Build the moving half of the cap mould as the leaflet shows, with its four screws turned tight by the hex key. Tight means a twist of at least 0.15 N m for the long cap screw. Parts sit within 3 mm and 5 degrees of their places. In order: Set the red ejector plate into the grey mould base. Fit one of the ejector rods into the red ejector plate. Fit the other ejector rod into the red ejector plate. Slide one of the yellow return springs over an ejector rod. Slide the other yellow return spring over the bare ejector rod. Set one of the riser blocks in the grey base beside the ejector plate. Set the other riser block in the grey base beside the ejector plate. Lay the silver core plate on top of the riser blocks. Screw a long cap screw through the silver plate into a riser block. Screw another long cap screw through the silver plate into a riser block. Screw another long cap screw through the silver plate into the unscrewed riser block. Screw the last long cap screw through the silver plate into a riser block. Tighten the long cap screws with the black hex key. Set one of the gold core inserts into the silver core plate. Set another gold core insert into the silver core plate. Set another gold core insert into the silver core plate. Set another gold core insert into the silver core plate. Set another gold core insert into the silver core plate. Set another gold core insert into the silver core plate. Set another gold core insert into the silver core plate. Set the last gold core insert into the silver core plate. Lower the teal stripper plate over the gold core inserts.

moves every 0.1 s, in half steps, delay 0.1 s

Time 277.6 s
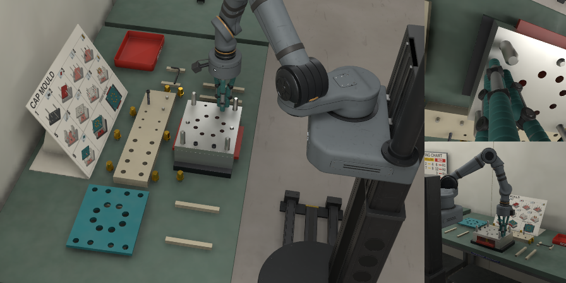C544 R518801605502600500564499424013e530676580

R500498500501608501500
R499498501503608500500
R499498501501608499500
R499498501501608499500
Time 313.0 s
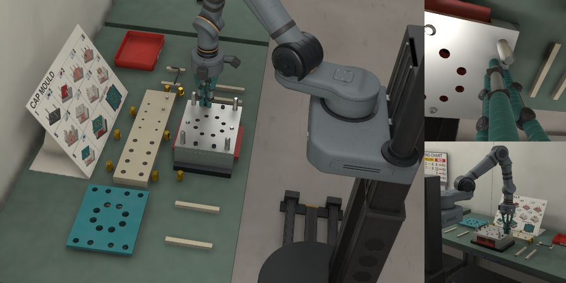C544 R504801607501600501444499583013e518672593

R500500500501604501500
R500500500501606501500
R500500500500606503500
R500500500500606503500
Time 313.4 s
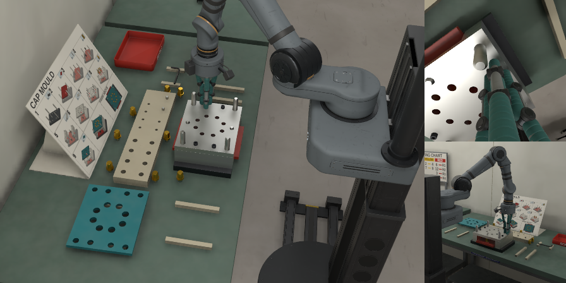C544 R504801607500600501520499598013e519673590

R500500500501604501500
R500500500500604500500
R500500500500604500500
R500500500501606501500
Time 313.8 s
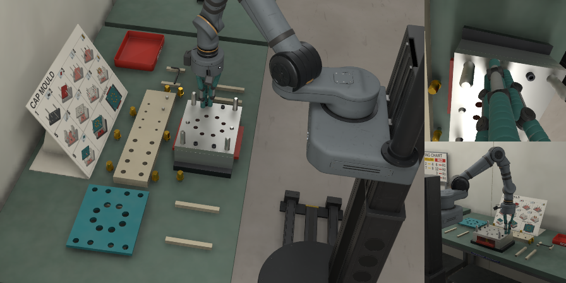C544 R504801607501600501583499556013e520674588

R500500500501606501500
R500500500501604501500
R500500500501606501500
R500500500501606501500
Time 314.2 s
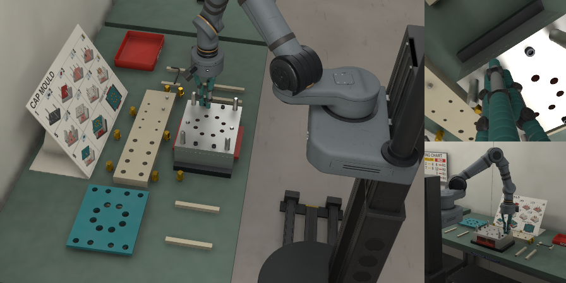C544 R504801607500600501598500480013e520676585

R500500500501604501500
R500500500501604501500
R500500500501604501500
R500500500501606501500
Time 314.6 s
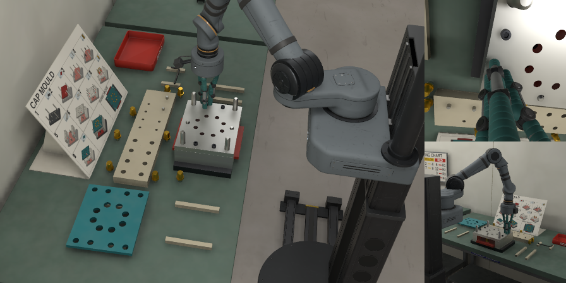C544 R504801607500600501555501417013e521677583

R500500500500606500500
R500500500500606500500
R500498500501600501500
R500498500501578501500
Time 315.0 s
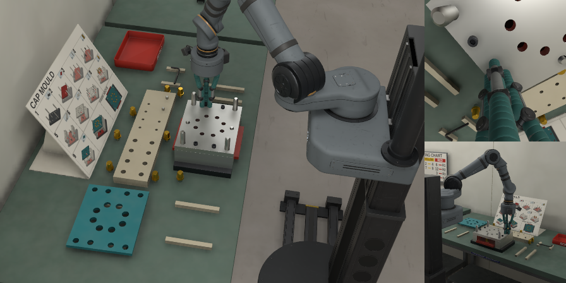C544 R504801607500600501481501402013e522678581

R500498500501550501506
R500498500500510500500
R500500500500470500500
R500502500499432499500
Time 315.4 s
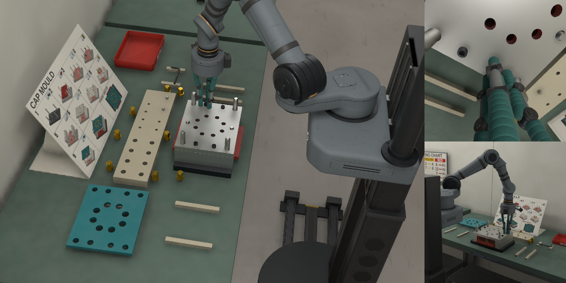C544 R504801607500600501470501405019e523678581

R500500500499408499500
R500500500500396500500
R500500500500394500500
R500500500499396499500
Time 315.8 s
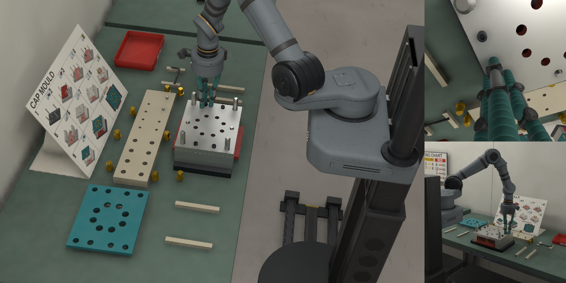C544 R504801607500600501533501406019e522677582

R500500500499396499500
R500500500500396500500
R500500500500394500500
R500500500499394499500
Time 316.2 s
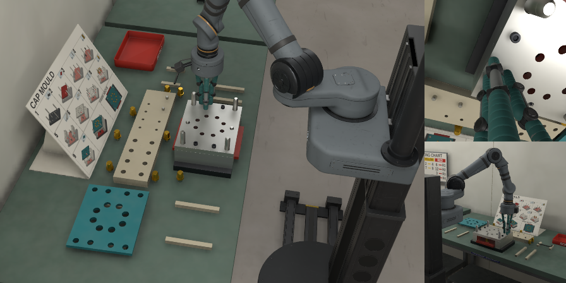C544 R504801607500600502594500465019e521676585

R500500500499394499500
R500500500499396499500
R500500500499396499500
R500500500499394499500
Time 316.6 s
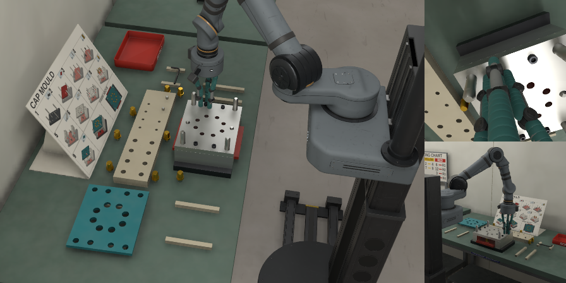C544 R504801607500600502591499542019e520675587

R500500500499394499500
R500500500499396499500
R500500500499396499500
R500500500497394500500
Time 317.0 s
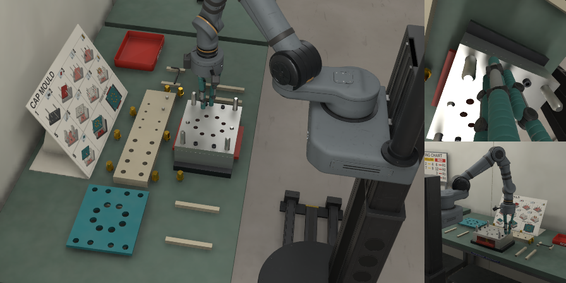C544 R504801607501600502534498594019e519674589

R500500500497394500500
R501500501500396500500
R500500500500396500500
R500500500499396499500
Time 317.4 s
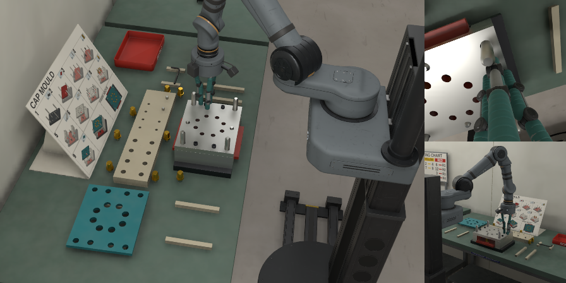C544 R504801607500600502458499591019e519673592

R500500500499394499500
R500500500499394499500
R500500500500400500500
R500500500500422500500
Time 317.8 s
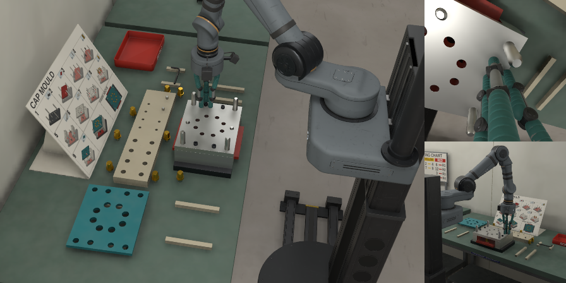C544 R504801607500600501406500535019e518672594

R500500500500448500500
R500500500499474499500
hold
R500500500500500500500
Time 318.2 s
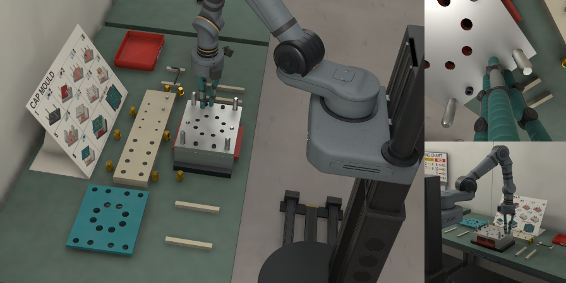C544 R504801607500600501401500511019e518672594

hold
hold
R500500500500518500493
R500500500500540500500
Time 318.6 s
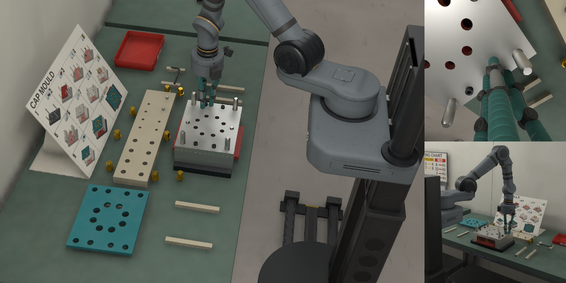C544 R504801607500600501401500516017e518672594

R500500500500568500500
R500500500501590501500
R500500500501602501500
R500500500501606501500
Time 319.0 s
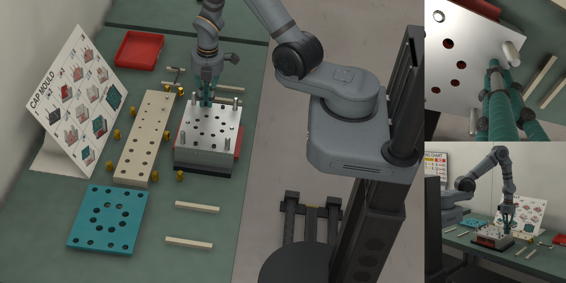C544 R504801607500600501429499570013e518672593

R500500500500606500500
R500500500500606500500
R500500500500606503500e505506486
R500500500500606503500
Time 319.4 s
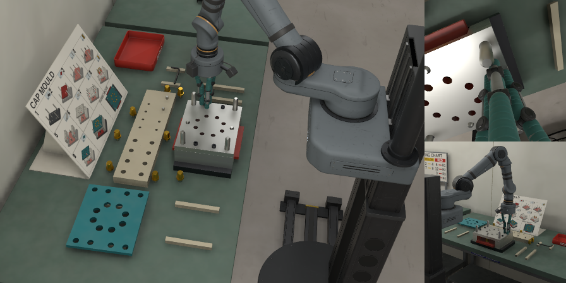C544 R504801607501600501490499599013e518673591

R500500500501606501500
R500500500500604500500
R500500500501604501500
R500500500501604501500
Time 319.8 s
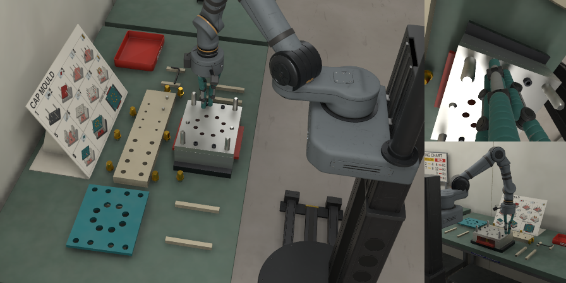C544 R504801607500600501570499571013e520674588

R500500500501606501500
R500500500500606500500
R500500500501604501500
R500500500501604501500
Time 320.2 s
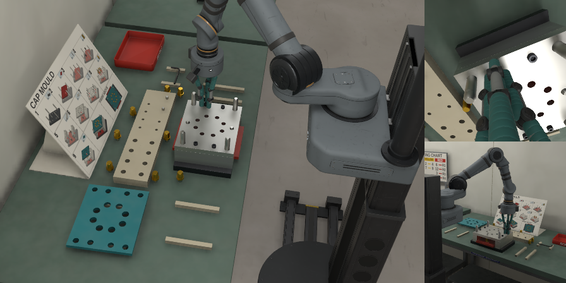C544 R504801607501600501600499500013e520675586

R500500500501606501500
R500500500501606501500
R500500500501606501500
R500498500501606501500
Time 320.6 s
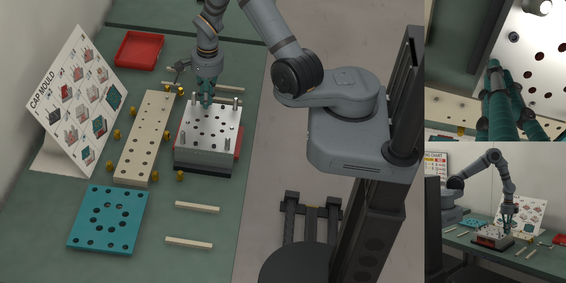C544 R504801607500600501570501429013e521677584

R500498500501604501500
R500498500501604501500
R500498500501606501500
R500498500500602500500
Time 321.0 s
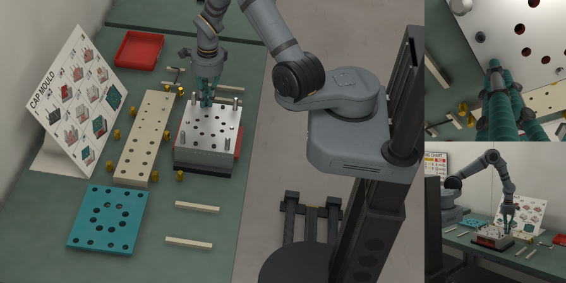C544 R504801607500600501499501400013e522678581

R500498500500578500500
R500498500501548501506
R500498500501510501500
R500498500500472500500
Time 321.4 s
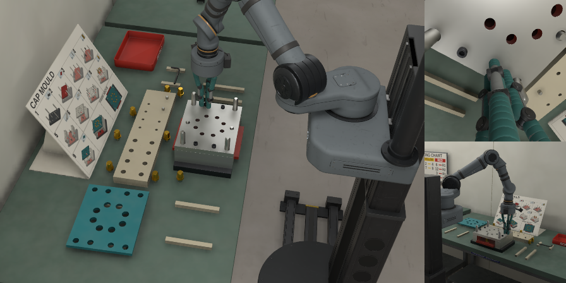C544 R504801607500600502462501407017e523678580

R500502500499434499500
R500502500499406499500
R500500500500396500500
R500500500500396500500
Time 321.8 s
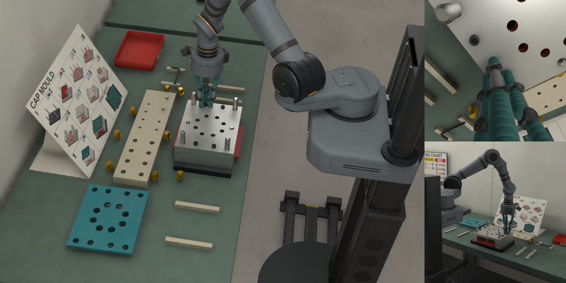C544 R504801607500600501523501403019e522677582

R500500500499394499500
R500500500499394499500
R500500500500394500500
R500500500500394500500
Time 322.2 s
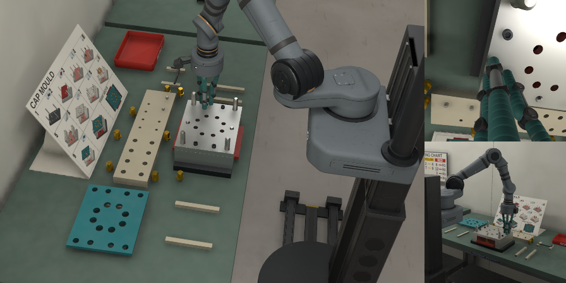C544 R504801607500600501585501448019e521676584

R500500500499396499500
R500500500499396499500
R499500501499394499500
R500500500499396499500
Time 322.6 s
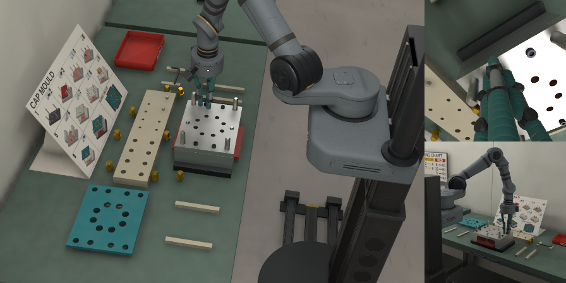C544 R504801607500600501597499523019e520675586

R500500500499394499500
R500500500499394499500
R500500500499396499500
R500500500499396499500
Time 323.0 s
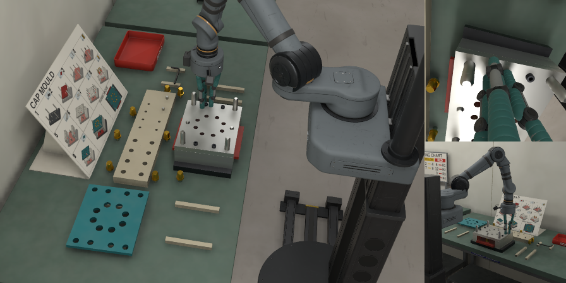C544 R504801607501600501552498586019e519674588

R500500500499396499500
R500500500497396500500
R500500500497394500500
R501500501500394500500
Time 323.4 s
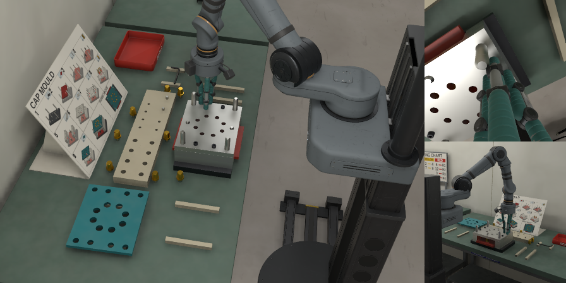C544 R504801607500600501476499597019e519673591

R501500499500396500500
R499500499499396499500
R500500500499394499500
R501500501499398499500
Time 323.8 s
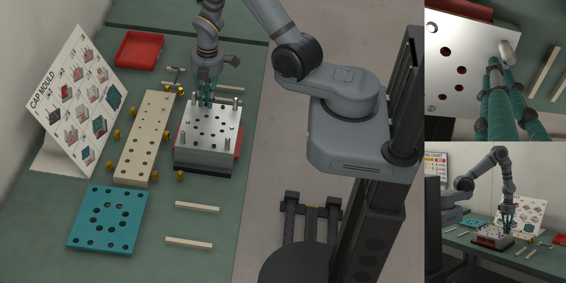C544 R504801607500600501414500551019e518672593

R500500500500422500500
R500500500500448500500
R500500500500474500500
R500500500
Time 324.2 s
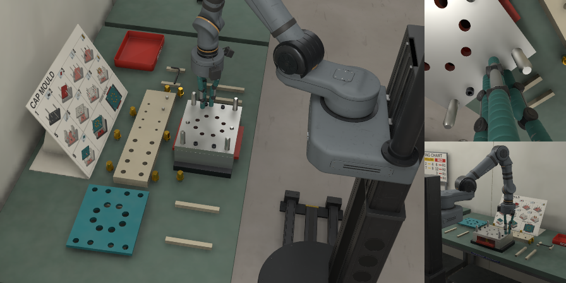C544 R504801607500600501401500511019e518672594

hold
hold
R500500500500518500493
R500500500500540500500
R500500500500568500500
